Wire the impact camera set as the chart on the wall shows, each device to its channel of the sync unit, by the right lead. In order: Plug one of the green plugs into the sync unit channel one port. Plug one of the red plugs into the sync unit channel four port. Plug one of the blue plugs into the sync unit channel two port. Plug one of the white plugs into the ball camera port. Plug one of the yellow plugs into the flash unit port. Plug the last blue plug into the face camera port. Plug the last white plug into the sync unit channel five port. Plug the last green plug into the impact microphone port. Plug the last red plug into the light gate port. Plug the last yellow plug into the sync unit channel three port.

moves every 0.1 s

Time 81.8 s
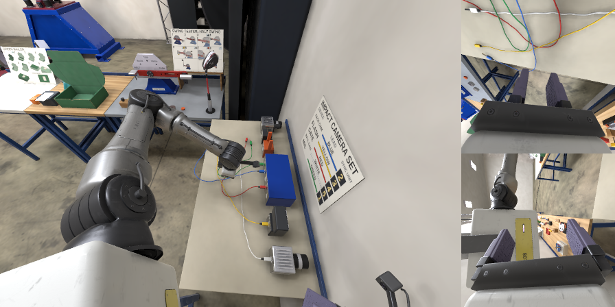C551 R534598243416519551531594516094e555643160 L498657352490596527481525405034e430584365 E569552

L470468538511486507500
L469468536509484505500
L469467535508483503500
L469466534508483501500
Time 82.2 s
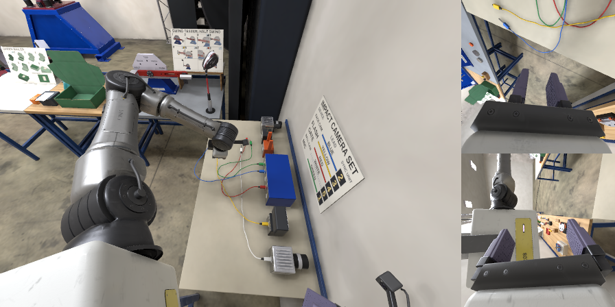C551 R534598243416519551531594516094e555643160 L485643368476590536500537407034e422569363 E569552

L468466532508483501500
L467465530507482501500e478467487
L466465528507482501500
L465465526507482500500
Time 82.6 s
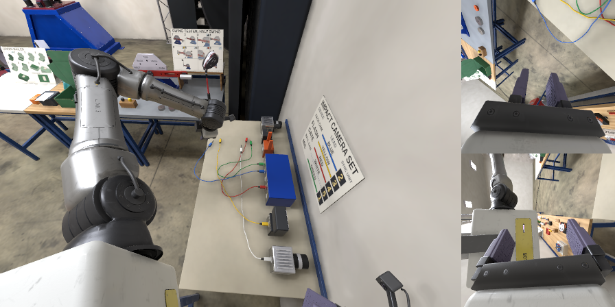C551 R534598243416519551531594516094e555643160 L471627381465586538524548415034e413553358 E569552

L464465524506482500500
L463464522505482499500
L461465520505482499500
L460466517504482499500
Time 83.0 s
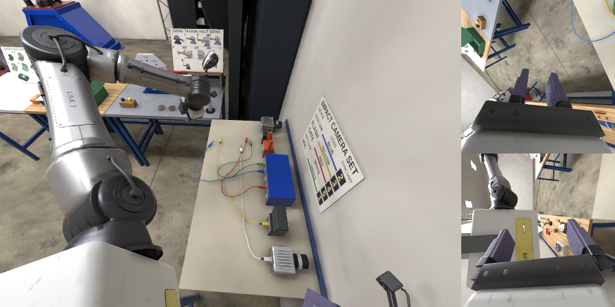C551 R534598243416519551531594516094e555643160 L454612391456583534546554429034e405540349 E569552

L459468515504482498500
L457470514504482495500e477483475
L454473514504483492500
L452477513504485490500
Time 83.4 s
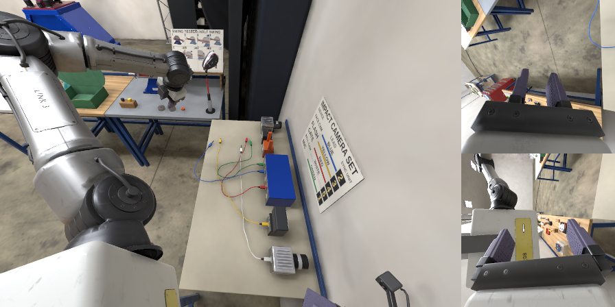C551 R534598243416519551531594516094e555643160 L436600397454585527566553447034e395533338 E569552

L452481512505486489500
L451485512505487487500
L449490512505488486500
L448495512506489486500
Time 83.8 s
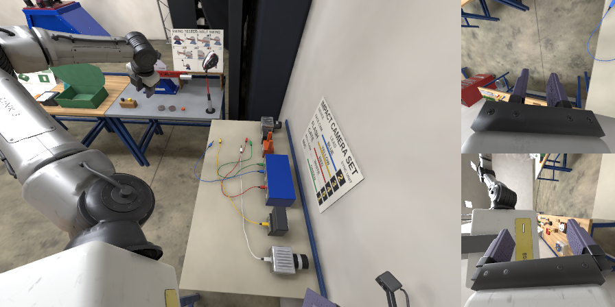C551 R534598243416519551531594516094e555643160 L414593402466591525584541465034e384532326 E569552

L449499513507490486500
L450503514507491486500e477523481
L450507514507491485500
L450511515507491485500
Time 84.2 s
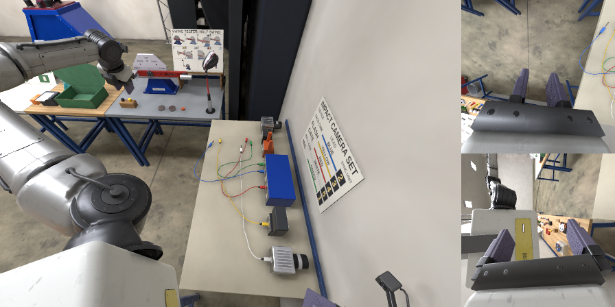C551 R534598243416519551531594516094e555643160 L392594408483594530595523482034e374541317 E569552

L450513515507491485500
L452515515508493485500
L456516512508494486500
L472511507505496491500
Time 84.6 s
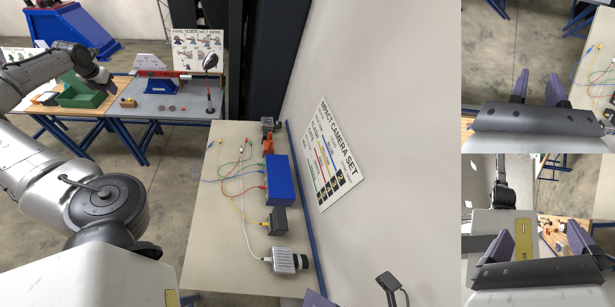C551 R534598243416519551531594516094e555643160 L371601414500592539600502494034e369555315 E569552

hold
hold
hold
hold
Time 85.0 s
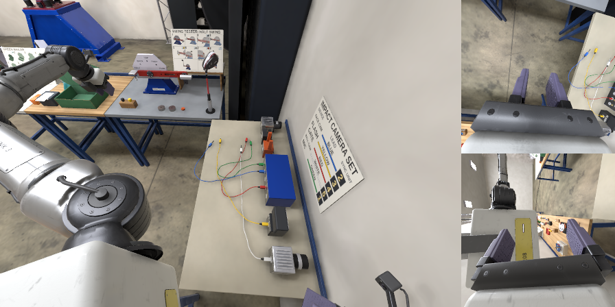C551 R534598243416519551531594516094e555643160 L369602415502591541600500496034e369557314 E569552

hold
hold
L501499500
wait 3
B500500497
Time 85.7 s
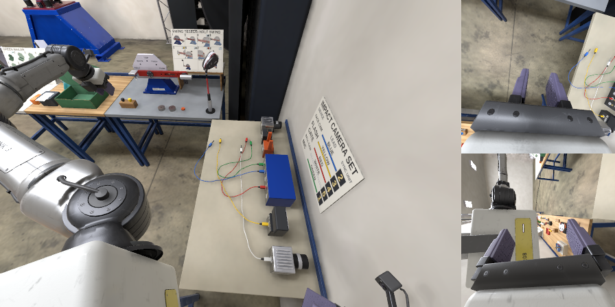C551 R534598243416519551531594516094e555643160 L369601415502591541600500495034e369557314 E569552

B500500486
B500500470
B500500454
B500500443
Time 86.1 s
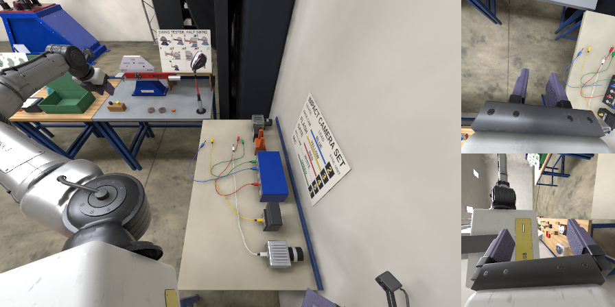C551 R534598243416519551531594516094e555643160 L369601415502591541600500495034e369557314 E569552

B500500435
B500500430
B500500429
B500500432
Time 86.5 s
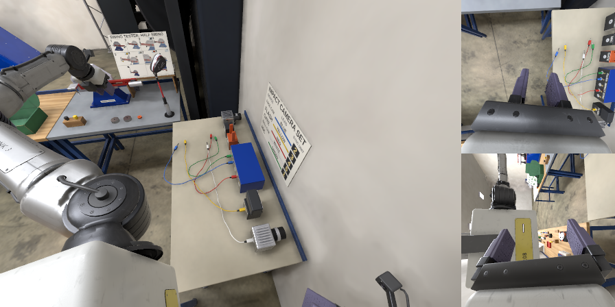C551 R534598243416519551531594516094e555643160 L369601415502591541600500495034e369557315 E569552

B500500439
B500500450
B500500464
B500500479
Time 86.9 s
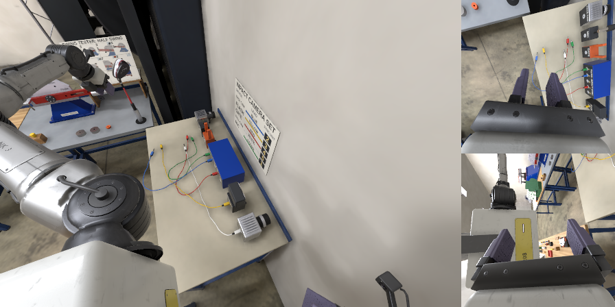C551 R534598243416519551531594516094e555643160 L369601415502591541600500496034e369557315 E569552

hold
hold
hold
hold
